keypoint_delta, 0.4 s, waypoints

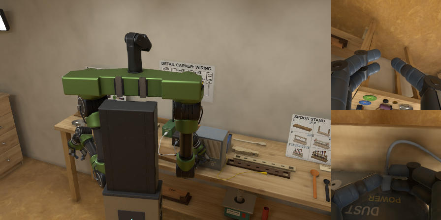R 220 1144 1638, 9 99 7, -96 7 28, 9, tips 0 -13 127, 12 12 130, -12 14 130. L -538 1043 1574, 1 95 31, -100 0 4, 15, tips 0 17 145, 12 -16 146, -12 -16 146. Base. Camera 2030, 0 42 91, 100 0 0

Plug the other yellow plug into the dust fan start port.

R500500502516499495486501504t500491502i500508501m500507501 L500500500496500501505500501t500500500i500500500m500500500 B500500500
